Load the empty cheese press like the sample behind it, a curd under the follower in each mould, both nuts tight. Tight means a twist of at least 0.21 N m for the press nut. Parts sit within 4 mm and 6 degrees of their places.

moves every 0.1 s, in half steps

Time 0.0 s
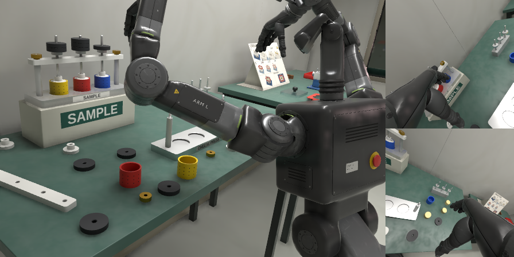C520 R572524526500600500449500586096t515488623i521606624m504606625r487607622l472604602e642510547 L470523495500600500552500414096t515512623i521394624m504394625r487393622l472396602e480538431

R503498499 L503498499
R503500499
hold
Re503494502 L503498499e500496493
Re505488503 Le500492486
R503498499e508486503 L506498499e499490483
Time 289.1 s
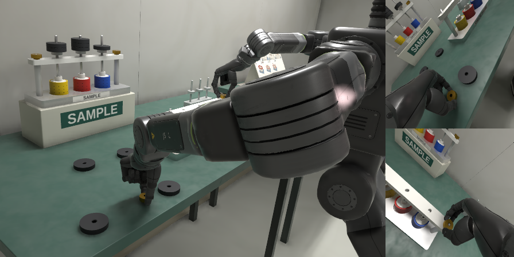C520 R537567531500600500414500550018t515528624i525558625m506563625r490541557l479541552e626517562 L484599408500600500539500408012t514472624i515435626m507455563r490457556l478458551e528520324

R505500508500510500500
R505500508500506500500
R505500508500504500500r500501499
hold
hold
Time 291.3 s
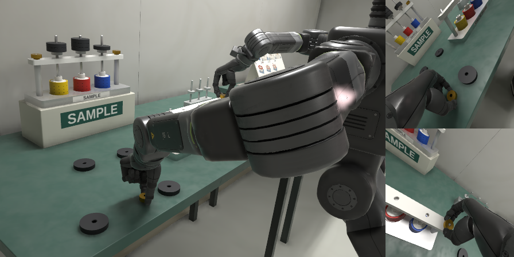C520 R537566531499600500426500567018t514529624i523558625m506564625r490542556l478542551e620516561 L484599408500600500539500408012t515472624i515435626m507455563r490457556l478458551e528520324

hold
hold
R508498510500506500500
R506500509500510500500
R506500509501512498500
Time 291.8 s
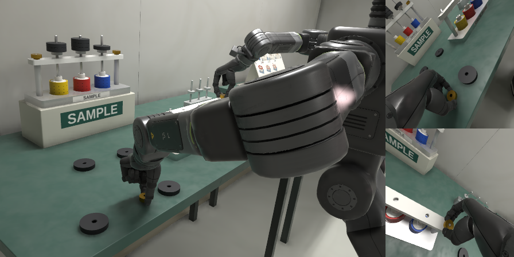C520 R537566531499600499428500569018t515528624i523559625m506564625r490542556l478542551e620516561 L484599408500600500539500408012t515472624i515435626m507455563r490457556l478458551e528520324

R506498509501514498500
R508498510501514498500
R508498510500512500500
R509500508500512500500
R509500508500514500500
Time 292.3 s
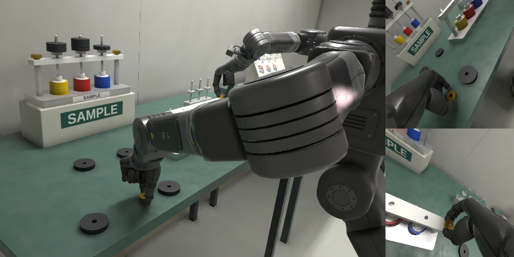C520 R537566531499600499434500575018t515529624i523559625m506564625r490542556l478542551e618516560 L484599408500600500539500408012t515472624i515435626m507455563r490457556l478458551e528520324

R509500508501514498500
R509500508501512498500
hold
R511500509
hold
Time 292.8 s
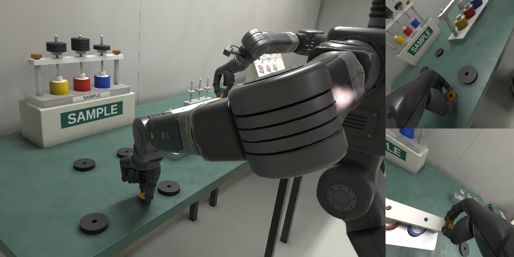C520 R536566531499600500438500579015t519531623i523558624m506564625r490542556l478542551e616516560 L484599408501600500539500408012t515472624i515435626m507455563r490457556l478458551e528520324

Rt498526489m500481491
Rt493519491i499488495m500485493
Rt493513494i499485494m499484493
hold
Rt492514494i497484494m499483493
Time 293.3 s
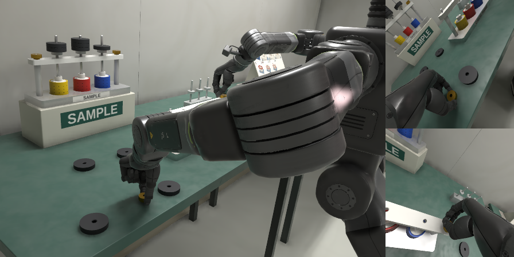C520 R536567532499600500439499579000t528548618i525555624m505560625r490542556l478542551e616516560 L484599408500600500539500408012t515472624i515435625m507455563r490457556l478458551e529520324

R515498503t494514494
R513494499t492504499i497492497m500491496r500500502l500499501
R508490495t490486504i498506500m500505499r500498506l501499503
R508486495t490472506i498518501m500514500l501498507
R507484497t489469506i499518501m500515500r500499507l500499505
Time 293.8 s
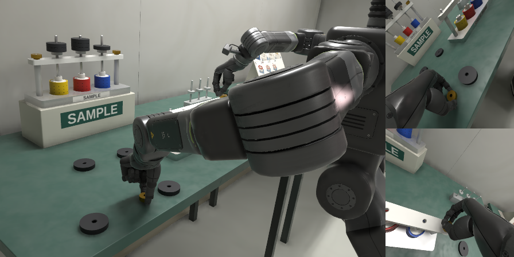C520 R536565531499600500440499580009t527540621i525561625m506565625r490541561l479540554e615515559 L484599408500600500539500408012t515472624i515435625m507455563r490457556l478458551e529520324

R506492502498498499500t487472503i499514500
R501498503500494500500t491488500m500504500r500500502l500500502
R501500503500488500500t496499500r500500502
R502500501500482500500t500504500i500501500e518492505
R503500502500476500500l500500501 Le500502500
